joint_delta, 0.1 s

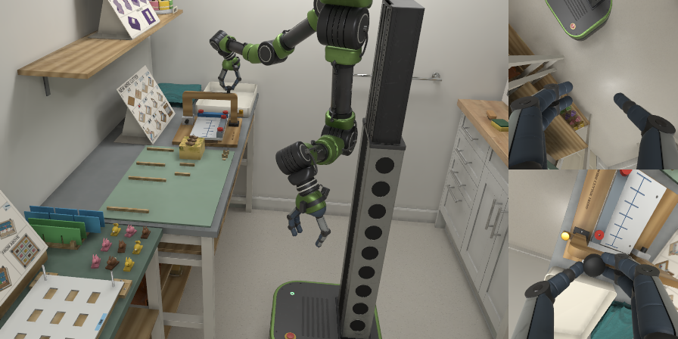R joints 40 46 49 -33 -105 -75, 533 -654 223, 9 5 -99, 86 49 10, 22, tips 0 -21 145, 12 19 146, -12 19 146. L joints 65 -17 124 -38 -97 -112, 139 489 166, 0 -6 -100, -78 62 -4, 59, tips 0 39 145, 12 -37 147, -12 -38 146. Torso joints 816. Base. Camera 201 1615 949, 8 -89 -46, -99 -10 3

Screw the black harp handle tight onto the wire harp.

R509548409572417744485t500508498i500493498m500493498 L499500500500499500501t500500500i500500500m500500500 B500500500
